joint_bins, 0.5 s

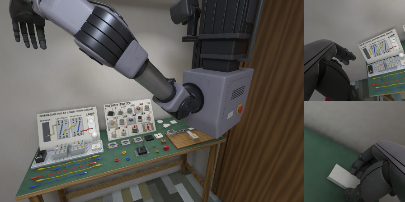R joints 16 32 63 14 -50 28, 525 -597 29, 0 0 -100, 82 -57 0, 24, tips 14 27 124, 22 66 125, 5 66 125, -12 41 58, -27 38 53. L joints 12 129 59 -45 86 156, 371 564 739, 0 0 -100, -100 0 0, 96, tips 15 12 123, 26 -105 124, 5 -106 125, -16 -106 122, -40 -102 103. Torso joints 697. Base. Camera -294 642 746, 70 -62 -35, -66 -75 1

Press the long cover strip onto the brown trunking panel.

94 132 201 124 92 148 25 128 128 128 128 128 128 128 128 128 128 129 127 128 129 127 128 128 128 128 128 128 255 128 128 128 128 128 128 128 128 128 128 128 128 128 128 128 128 128 128 128
